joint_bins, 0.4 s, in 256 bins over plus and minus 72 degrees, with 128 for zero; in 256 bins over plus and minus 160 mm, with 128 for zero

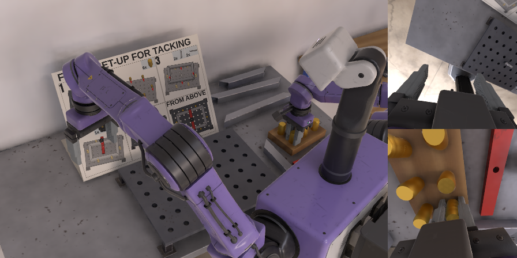R joints 149 98 16 117 48 95 -86, 387 -423 41, 0 0 -100, -99 13 0, 24. L joints 161 18 13 85 8 -96 40, 518 275 376, 0 0 -100, 0 -100 0, 94. Torso joints 746. Base. Camera -244 767 1226, 50 -55 -66, -72 -69 3

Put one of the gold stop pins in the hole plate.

125 130 138 130 125 138 123 0 128 128 128 128 128 128 128 255 128 128 128 128
